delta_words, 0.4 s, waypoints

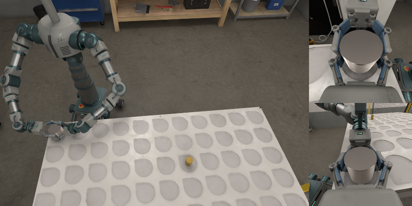R -609 1106 567, 99 16 -1, -2 0 -100, 77. L -622 1144 567, -91 41 1, 1 0 100, 77. Base. Camera 1167, 1 82 58, 100 -1 0

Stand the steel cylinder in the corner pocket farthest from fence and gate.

R down 1 away 2 tipaway 0 open 19 L right 1 down 1 away 1 tipright 1 open 19 B500500500
